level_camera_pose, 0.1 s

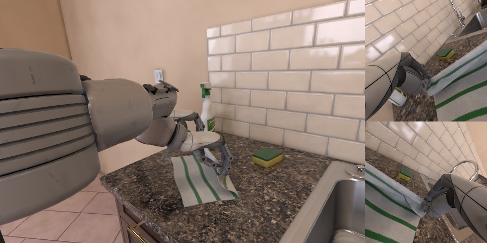R 79 291 512, 35 93 8, 91 -36 20, 0, tips 19 52 130, 18 65 136, 5 57 134, -11 56 131. L 35 292 748, 35 93 7, -92 36 -18, 0, tips 19 -53 130, 28 -62 136, 6 -59 135, -11 -53 131. Camera 1284, -2 28 96, 100 7 0
R520573378535593508591464520000t500500500i500500500m500500500r500500500 L509573437535593507408536482000t500500500i500500500m500500500r500500500

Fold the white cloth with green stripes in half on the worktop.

R516575377537593507591463520000t502524486i503475490m501492496 L505575437537593507409538482000t503474485i493524489m500511495
